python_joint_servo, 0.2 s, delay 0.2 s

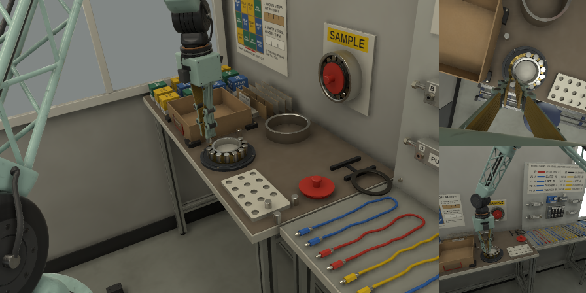R joints -49 44 101 -1 35 40, 543 596 96, 0 -1 -100, 18 -98 1, 16. Torso joints 153. Camera 197 -421 646, 30 81 -50, 91 -40 -11
arm.servo_j([-0.863, 0.772, 1.764, -0.011, 0.617, 0.696])
arm.gripper.move(0.016)
torso.move(0.153)

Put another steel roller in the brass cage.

arm.servo_j([-0.861, 0.774, 1.774, -0.002, 0.594, 0.686])
arm.gripper.move(0.009)
